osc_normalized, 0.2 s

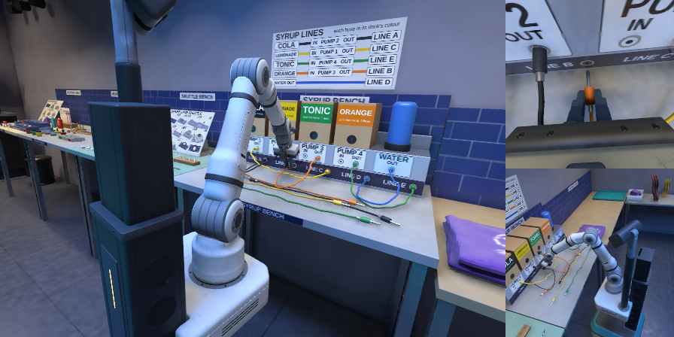R 651 171 52, 49 7 -87, 15 -99 0, 15. Base. Camera -331 -458 348, 72 64 -27, 67 -74 4

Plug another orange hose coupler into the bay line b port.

[0.000, 0.001, -0.011, 0.000, 0.000, 0.000, 1.00, 0.000, 0.000, 0.000]
